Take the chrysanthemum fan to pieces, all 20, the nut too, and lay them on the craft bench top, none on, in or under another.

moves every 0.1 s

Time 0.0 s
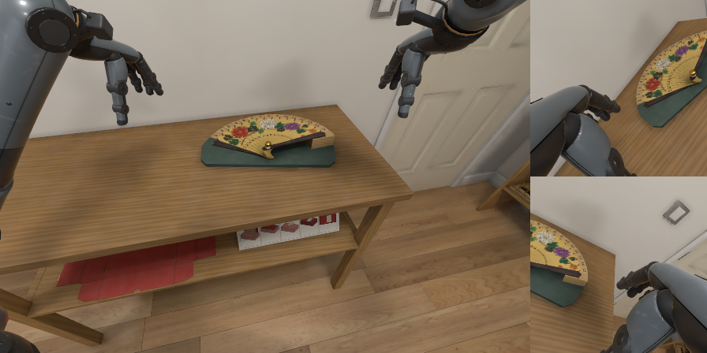C545 R563554360502600500513500599096t517487622i529606624m506607625r482607621e615543274 L437557355500600499486499401096t517513622i529394623m506393625r482393621e391574286 E508545

hold
B505500503
B517500509
B532501518
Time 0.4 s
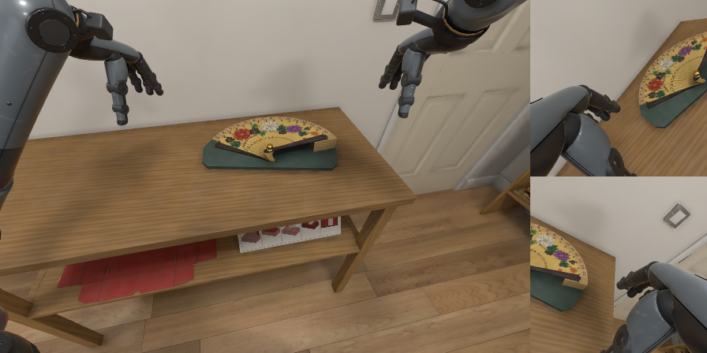C545 R563553360502600500513499599096t517487622i529606624m506607625r482607621e615543274 L437556356500600500486500401096t517513622i529394623m506393625r482393621e391574287 E508545

B544501525
R499504507 L499504506 B551501527
B551501526
B544501524
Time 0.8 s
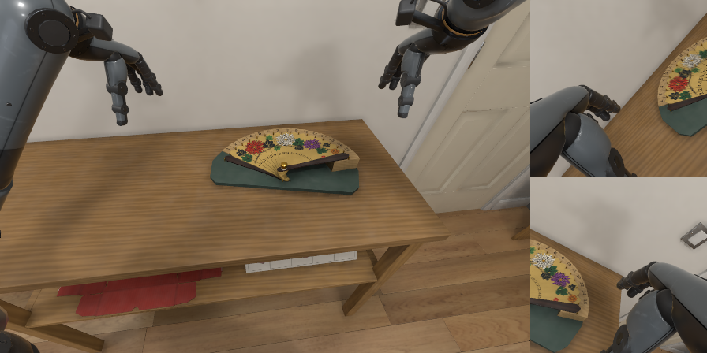C545 R562554360502600499513501599096t517487622i529606623m506607625r482607621e615543270 L437557355500600499486499401096t517513622i529394623m506393625r482393621e391574284 E508545

B532501518
R500497495 L500497496 B516500508
hold
hold
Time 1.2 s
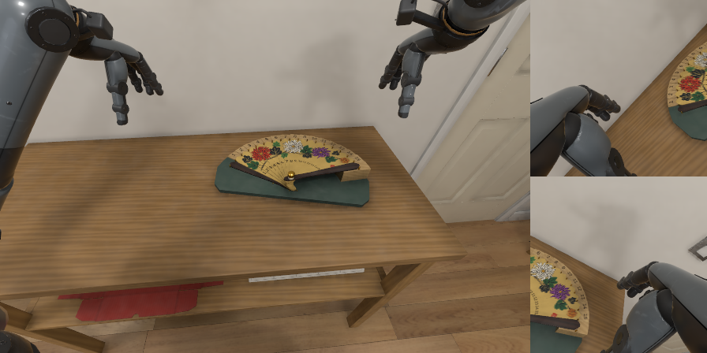C545 R563554360502600499513500599096t517487622i529606623m506607625r482607621e615543274 L437557355500600499486499401096t517513622i529394623m506393625r482393621e391573286 E508545

hold
hold
hold
hold
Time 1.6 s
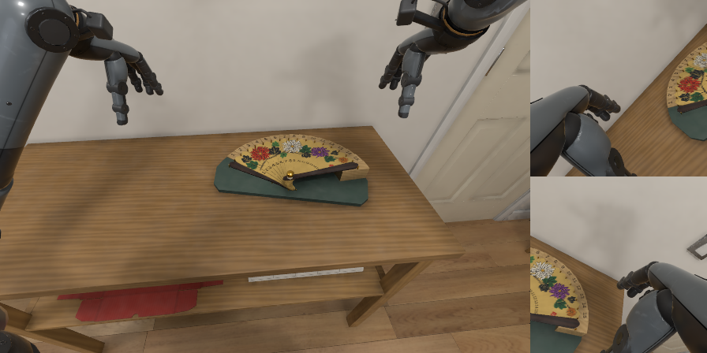C545 R563554360502600499513500599096t517487622i529606623m506607625r482607621e615543274 L437557355500600499486499401096t517513622i529394623m506393625r482393621e391573286 E508545

hold
hold
R500497500e500497500 L500496500e500497500
R500490501e500489500 L500490501e500489500
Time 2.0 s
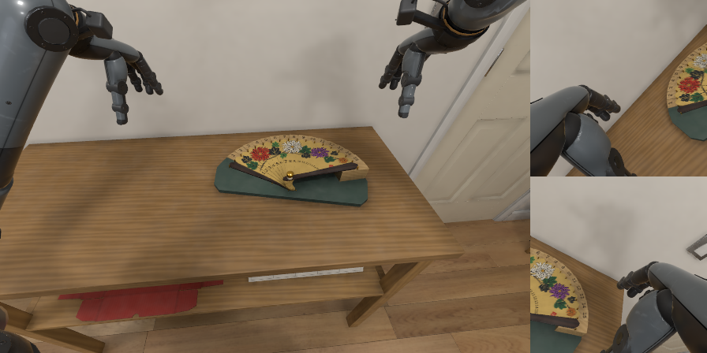C545 R563554360502600499513500599096t517487622i529606623m506607625r482607621e615544274 L437557355500600499486499401096t517513622i529394623m506393625r482393621e391574287 E508545

R500481500e500482500 L500482500e500482500
R500476499e500478500 L500477499e500478501
R500477499e500479501 L500477499e500479501
R500482500e500481500 L500481500e500481499
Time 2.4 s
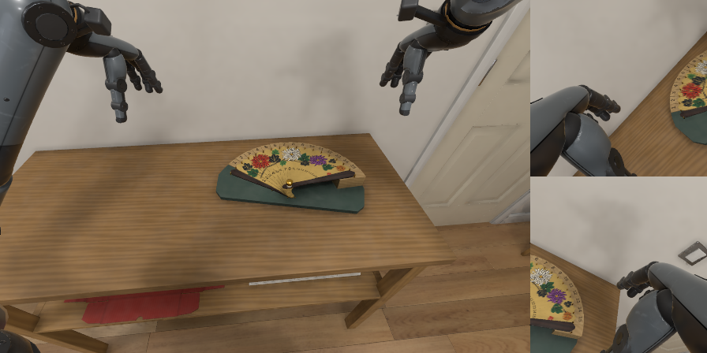C545 R563552360502600500513500599096t517487622i529606623m506607625r482607621e614544275 L437556356500600499486499401096t517513622i529394623m506393625r482393621e391574287 E508545

R500490500e501487499 L500489500e500488498
L500497500
hold
hold
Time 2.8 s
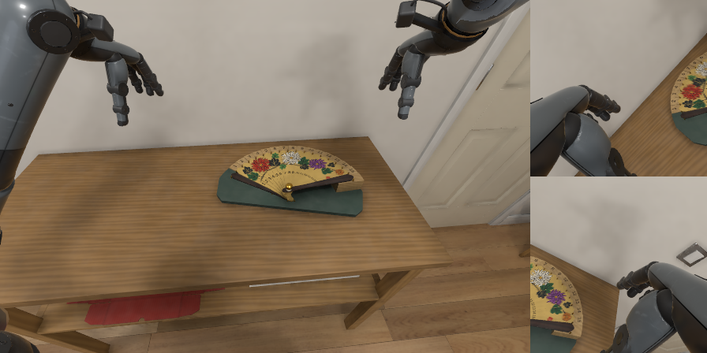C545 R563554360502600499513500599096t517487622i529606623m506607625r482607621e615543274 L437557355500600499486499401096t517513622i529394623m506393625r482393621e391574286 E508545

hold
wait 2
Rr501492501
Rr503463497
Rr505438472
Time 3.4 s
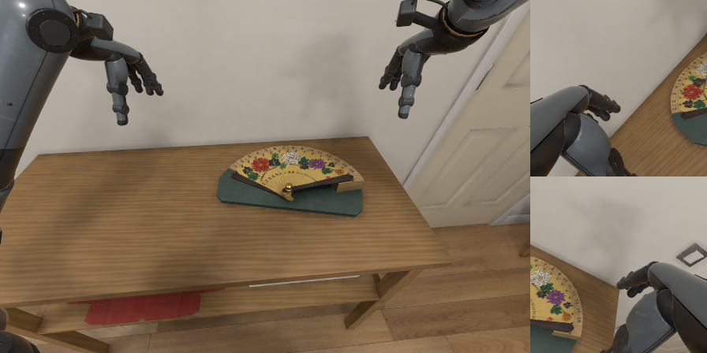C545 R563554360502600499513500599096t517487622i529606623m506607625r484580621e615543274 L437557355500600499486499401096t517513622i529394623m506393625r482393621e391574287 E508545

Rr504447451
Rr501474456
Rr500495477
Rr500498492
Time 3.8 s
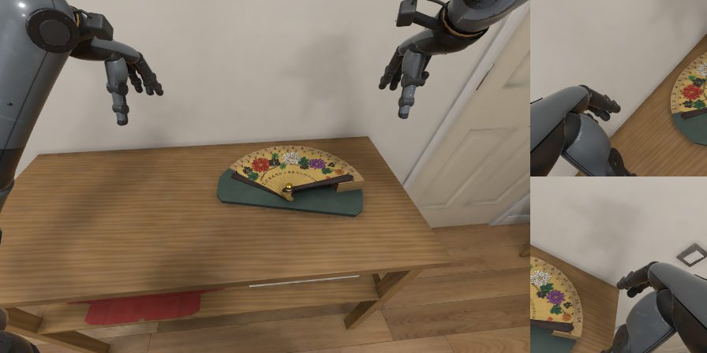C545 R563554360502600500513500599096t517487622i529606623m506607625r487540572e615543274 L437557355500600499486499401096t517513622i529394623m506393625r482393621e391574287 E508545

Rr500500495
Rr500501496
R497500501500500501500
R493502501501500503500
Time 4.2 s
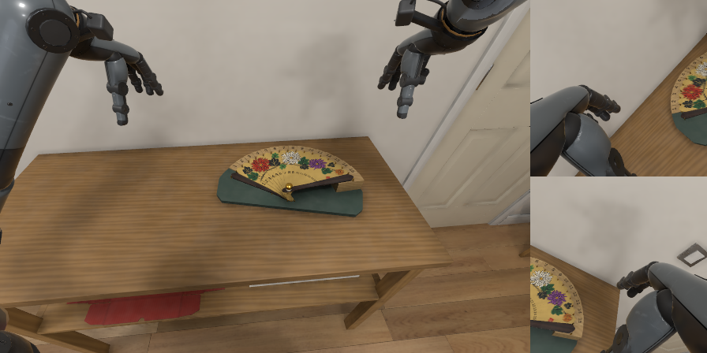C545 R562554360501600500513500599096t517487622i529606623m506607625r487540567e615543275 L437557355500600499486499401096t517513622i529394623m506393625r482393621e391574287 E508545

R489503502501500506500e500501500
R484504503501500509500
R480505503501500511500e500501501
R475507503501501514500e500501500
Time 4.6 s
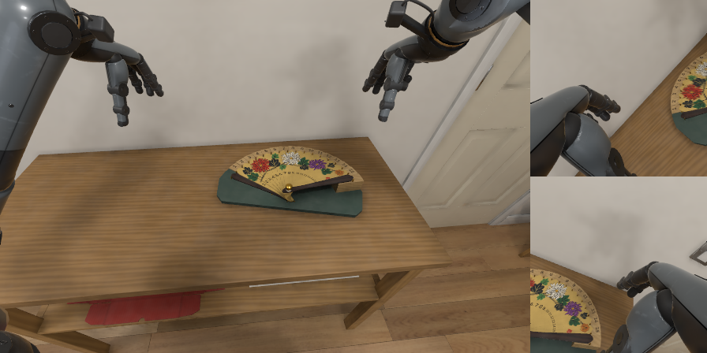C545 R553557361486599501513501599096t517487622i529606623m506607625r487540567e614545275 L437558355500600499486499401096t517513622i529394623m506393625r482393621e391575286 E508545

R471507503501501517500e500503501
R467506503500502519500e499506502 Le500501501
R463504502499503523500e499503501
R460505501497504526500e499507502
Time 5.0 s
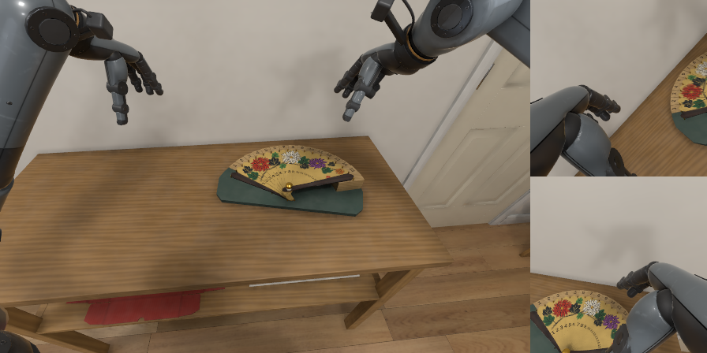C545 R537557362457590501516507598096t517487622i529606623m506607625r487540567e614545276 L437557355500600499486499401096t517513622i529394623m506393625r482393621e391574287 E508545

R459501500495505529500e499506502
R458500498493506532500e499506501
R459497499491507535500e499508501
R461492500488509537500e499508502
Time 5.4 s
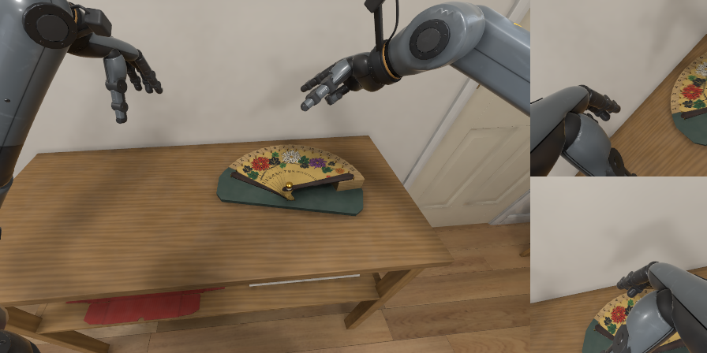C545 R518554362420559498517527595096t517487622i529606623m506607625r487540567e613547277 L437556355500600499486499401096t517513622i529394623m506393625r482393621e391573287 E508545

R464490502484511539500e499508502
R470489503481513542500e499509501
R477489507478515543500e499511501 Le500501500
R485489512475516545500e499510501
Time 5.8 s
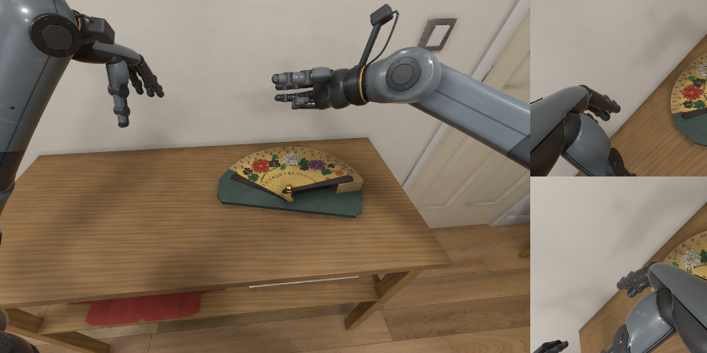C545 R506549365400501507506563577096t517487622i529606623m506607625r487540567e612552278 L437558355500600499486499401096t517513622i529394623m506393625r482393621e391574286 E508545

R494494518472518546500e499511501
R503498523469520547500e498510501
R511504525468521548500
R517505522470521546500
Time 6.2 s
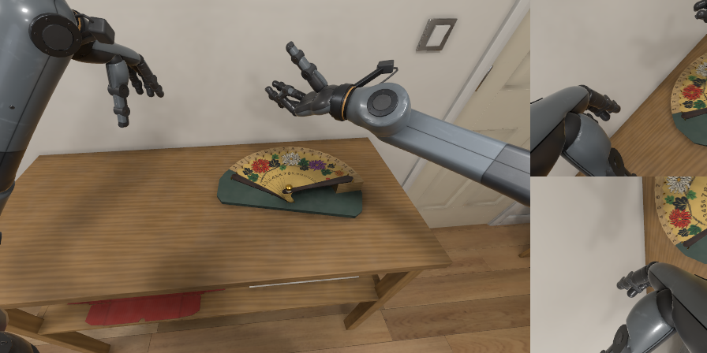C545 R510548376428450547470585544096t517487622i529606623m506607625r487540567e611558279 L437558355500600499486499401096t517513622i529394623m506393625r482393621e391574286 E508545

R522507519473521543500e501504500
R528511517474523540500
R534525516473526536500e501502499
R538536511472529534500
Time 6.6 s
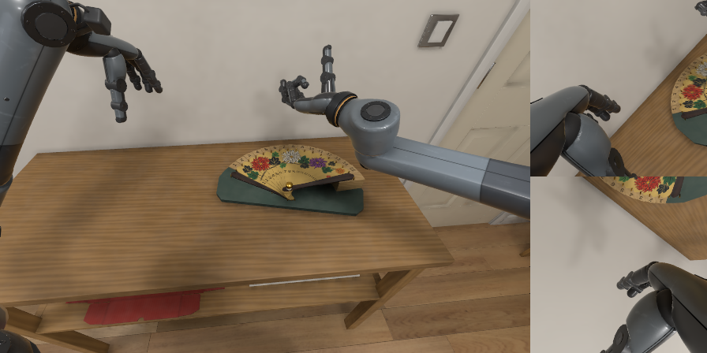C545 R525555384484451586435571529096t517487622i529606623m506607625r487540567e612557278 L437556355500600499486499401096t517513622i529394623m506393625r482393621e391573287 E508545

R538554503468531533500e498503501
R531559499466531536500e495498506
R516548500470528540500e490495513
R501534502476525541500e486494517 Le500500500
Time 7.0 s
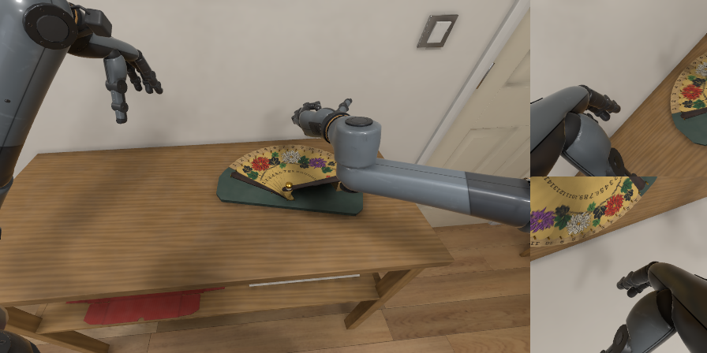C545 R537579385538502592416542534096t517487622i529606623m506607625r487540567e609557281 L437556355500600499486499401096t517513622i529394623m506393625r482393621e391573287 E508545

R493525502480524540500e484491517
R490522498482524538500e484490516
R489522495484525536500e484491515
R487520494485526535500e483490515
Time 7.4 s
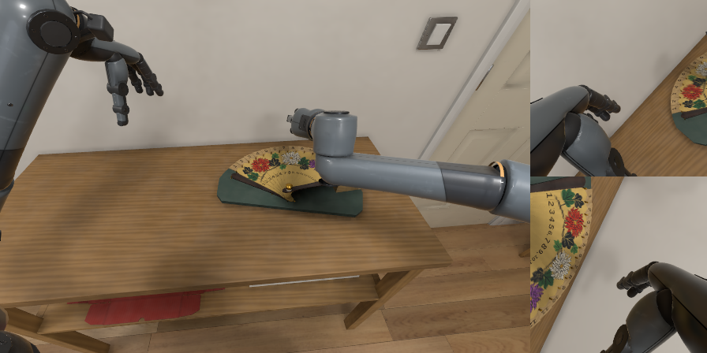C545 R532592383554551567420506559096t517487622i529606623m506607625r487540567e603555288 L437558355500600499486499401096t517513622i529394623m506393625r482393621e391574286 E508545

R486520492486528533500e483490514
R486517491488529530500e483490513
R486515491489529527500e483490512 Le500501502
R486513490491529524500e483489511
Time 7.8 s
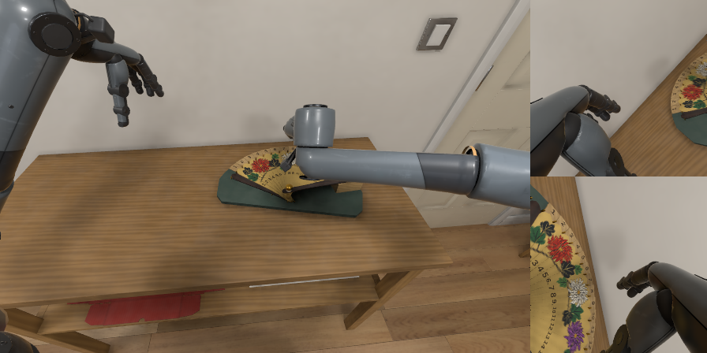C545 R525600378545583532454491588096t517487622i529606623m506607625r487540567e595550293 L437557355500600499486499401096t517513622i529394623m506393625r482393621e391573286 E508545

R487511489492530522500e483490510
R488507490493529520500e484489509
R489508489495529518500e484489508
R491508489496529515500e484490507
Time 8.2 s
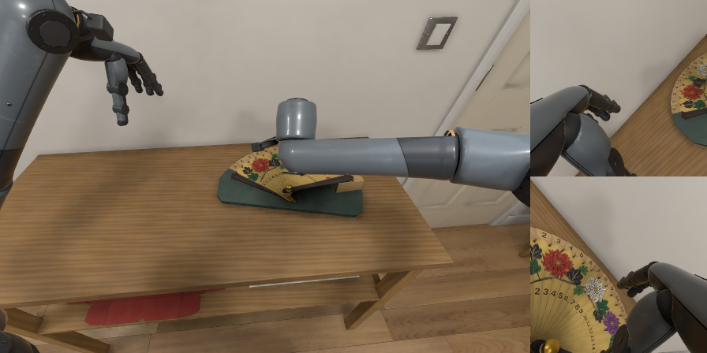C545 R520604373528596507499493600096t517487622i529606623m506607625r487540567e588545297 L437557355500600499486499401096t517513622i529394623m506393625r482393621e391573287 E508545

R493507490497528513500e485492506
R493503492498526511500e485490506
R494503492499525509500e485490506
R496502492500524507500e486491505
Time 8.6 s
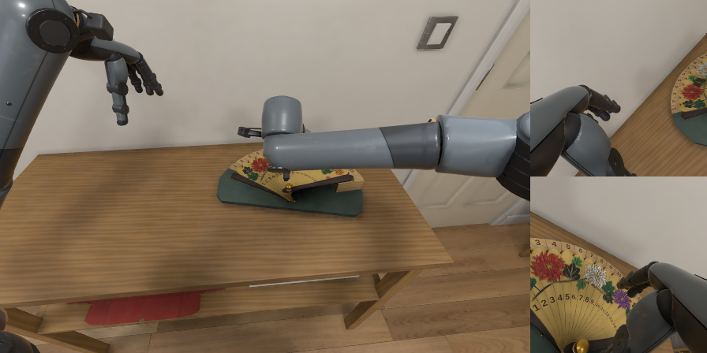C545 R517607369513599496539499592096t517487622i529606623m506607625r487540567e582542300 L437558355500600499486499401096t517513622i529394623m506393625r482393621e391574286 E508545

R497502492500522506500e487493504
R498502493501521505500e488494503
R498501494502519503500e489493502
R499500494501517502500e490493502
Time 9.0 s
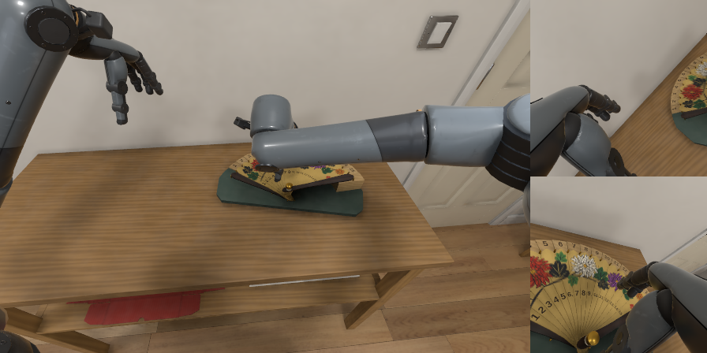C545 R516606366504600496565500576096t517487622i529606623m506607625r487540567e576538301 L437557355500600499486499401096t517513622i529394623m506393625r482393621e391573286 E508545

R499499494501514502500
R500499495502512502500e493495501
R501500496502511501500
R500500497501509500500
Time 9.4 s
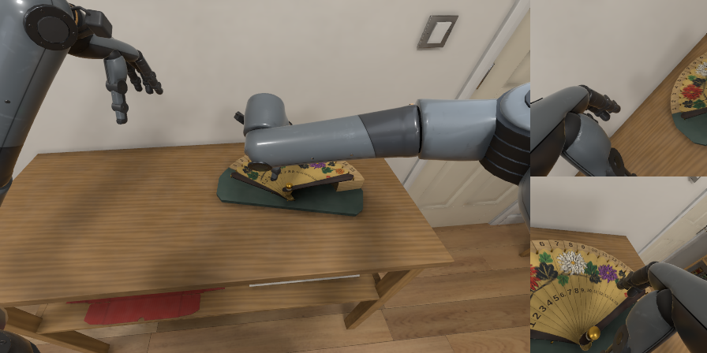C545 R516606365501600498578500563096t517487622i529606623m506607625r487540567e574536301 L437556355500600499486499401096t517513622i529394623m506393625r482393621e391573287 E508545

R500500497501507500500e495496501
R500500497501505500500
hold
hold
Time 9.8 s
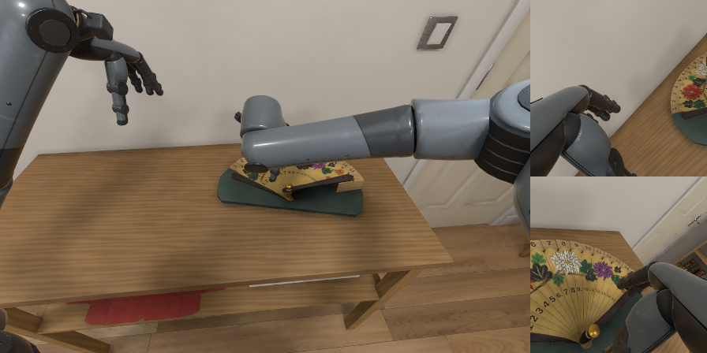C545 R516606364501600498582500558096t517487622i529606623m506607625r487540567e572536302 L437557355500600499486499401096t517513622i529394623m506393625r482393621e391573286 E508545

hold
R501501500t500503501i500498501m500497500
R500502500t500508502i499492501m500492500
R500506500t500512501i499489501m500488500
R500509500t500510501i499488500m500488500
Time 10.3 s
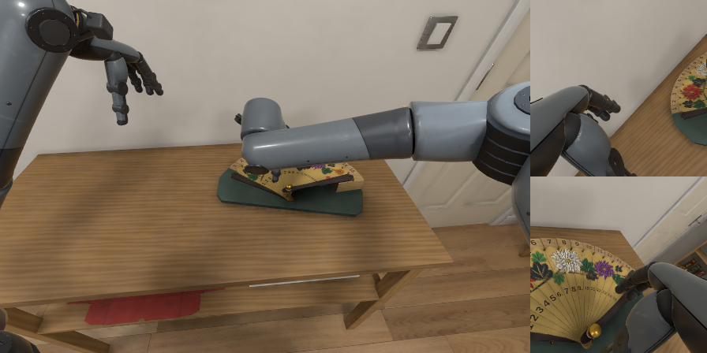C545 R516608364501600498582500558083t517497624i528596625m506597625r487540567e572537302 L437557355500600499486499401096t517513622i529394623m506393625r482393621e391573286 E508545

R500510501t500511500i499489500m500488500
R500511501t500511500i499488500m500488500
R500513501t500511500i499488500m500488500
R500513500t500511500i499489500m500488500
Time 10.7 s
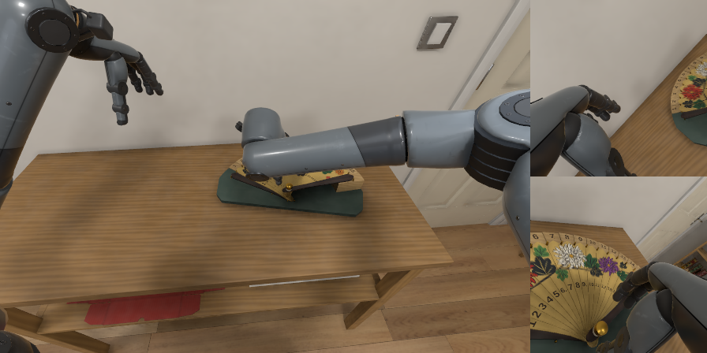C545 R516614364501600498581500558055t517510624i527581625m506582625r487540567e571539303 L437557355500600499486499401096t517513622i529394623m506393625r482393621e391573286 E508545

R500511500t500510500i499489500m500488500
R500509501t500510500i500495500m500495500
R500506501t500503500i500499500
R500504500t500508499i499494499m500494499r500500498
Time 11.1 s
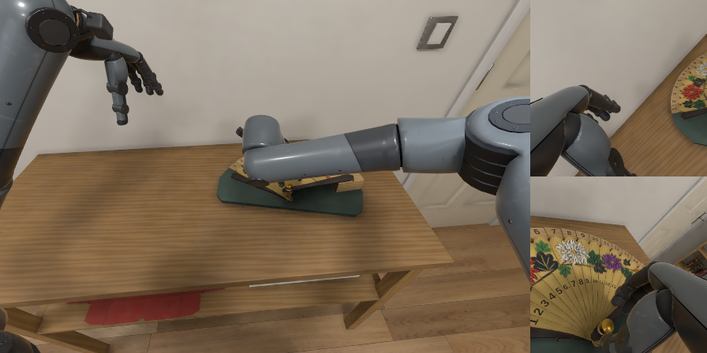C545 R516617364501600498581500558039t517519624i526574625m506574625r487540567e571542303 L437557355500600499486499401096t517513622i529394623m506393625r482393621e391573286 E508545

Rt500501500i500498500m500497500r500500499
Rt500506499i500497499m500497499
Rt499500500i500501500m500501500r500500501
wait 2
Rt500499500
R500501500
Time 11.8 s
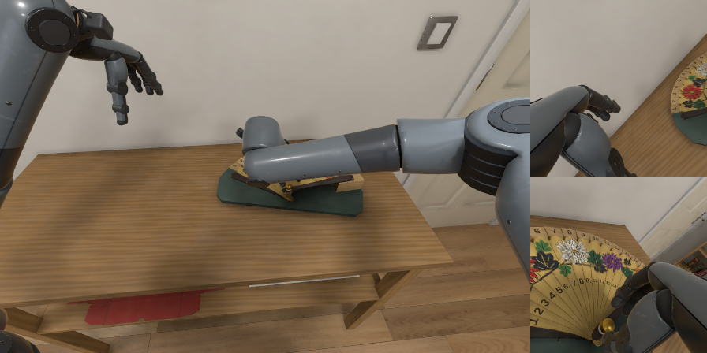C545 R516617364501600498581500558032t516522623i526571624m506571624r487540567e571542303 L437557355500600499486499401096t517513622i529394623m506393625r482393621e391573286 E508545

R500502500
R500504500
R500507500
R500509499e498501501
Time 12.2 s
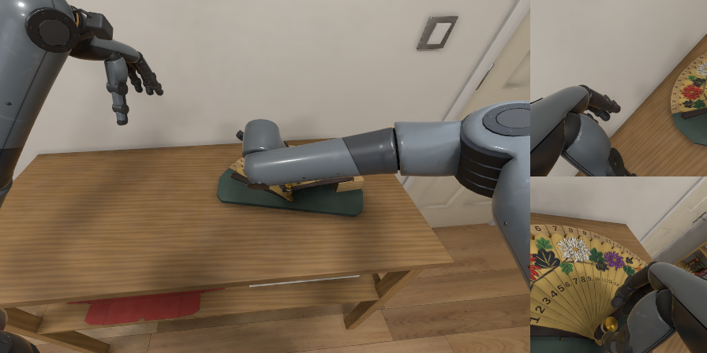C545 R516620364501600498581500558033t516522623i526571624m506571624r487540567e570543303 L437557355500600499486499401096t517513622i529394623m506393625r482393621e391574286 E508545

R501510499 Le501501501
R501508500
R500506500e499502500
R500501501
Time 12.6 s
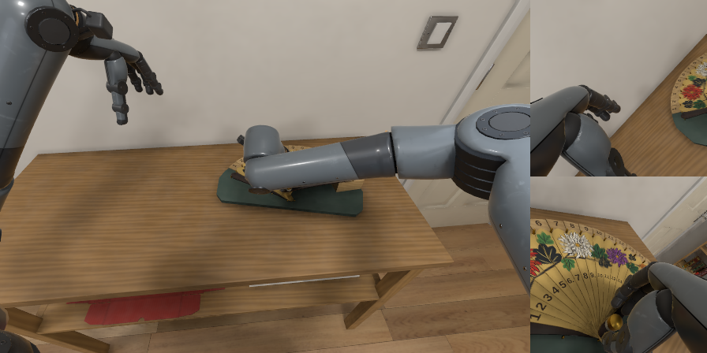C545 R516623364501600498581500558033t516522623i526571624m506571624r487540567e570544303 L437557355500600499486499401096t517513622i529394623m506393625r482393621e391574286 E508545

R500501499
hold
hold
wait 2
Rt500502500i500498500m500498500
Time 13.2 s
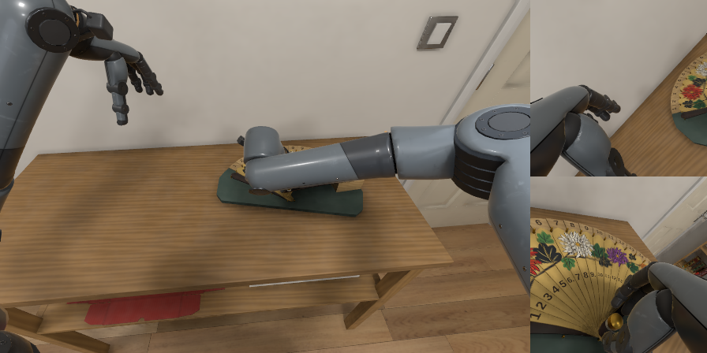C545 R516623364501600498581500558033t516522623i526571624m506571624r487540567e570544303 L437557355500600499486499401096t517513622i529394623m506393625r482393621e391574286 E508545

Rt500505500i500496500m500496500
hold
Rt500504500i500496500m500496500
Rt500504500i500496500m500496500
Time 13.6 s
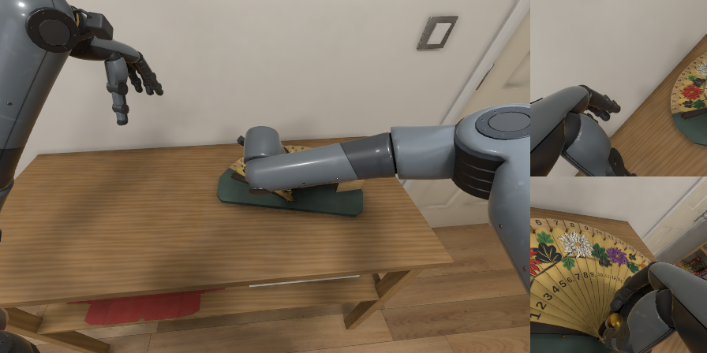C545 R516623364501600498581500558023t517527623i525566624m506566624r487540567e570544303 L437557355500600499486499401096t517513622i529394623m506393625r482393621e391574287 E508545

Ri500496500m500496500
Rt500503500i500496500m500496500
Rt500504500i500496500m500496500
Rt500504500i500496500m500496500
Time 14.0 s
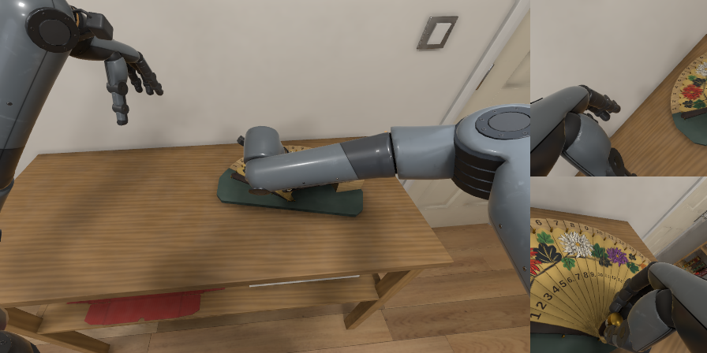C545 R516623364501600498581500558015t517530624i525562625m506561624r487540567e570544303 L437557355500600499486499401096t517513622i529394623m506393625r482393621e391574287 E508545

Rt500499500i500500501m500496500
Ri500501500m500496500
Rt500502499i500498499m500501500
Rt501509498i500495499m500499499r500500499
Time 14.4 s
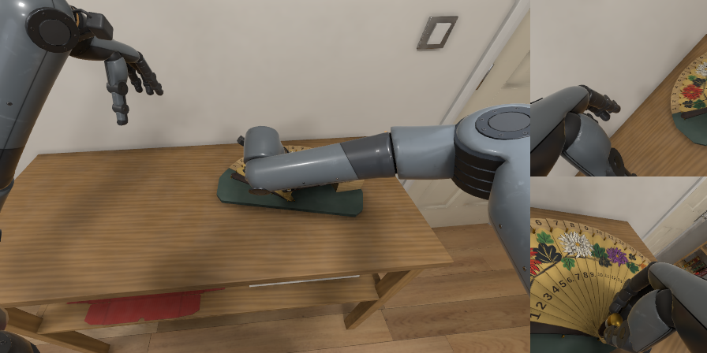C545 R516623364501600498581500558014t517530623i525561625m506559624r487540567e570544303 L437557355500600499486499401096t517513622i529394623m506393625r482393621e391574287 E508545

Rt501512498i500494499m500498499r500500497
Rt501508498i500496499
Rt501508498i500495498m500496498r500500497
R500500500500498500500t501510497i500494498r500500497
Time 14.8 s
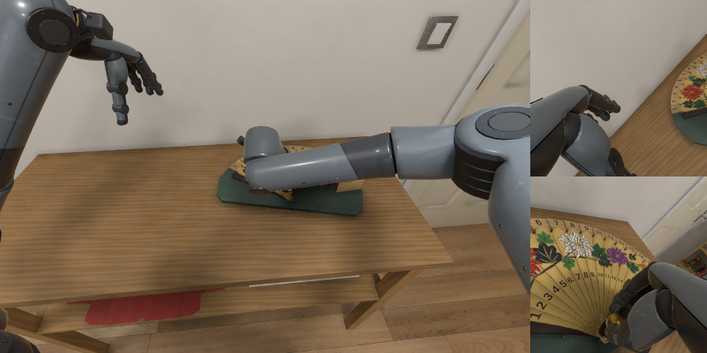C545 R516623364501600498581500558012t517532623i525561625m506559624r487541563e570544303 L437557355500600499486499401096t517513622i529394623m506393625r482393621e391574287 E508545

R499500499500494500500m500495498r500500497
R499500499500489500500r500500497
R500500500500484501500r500500497
R500499499500481501500m500496498
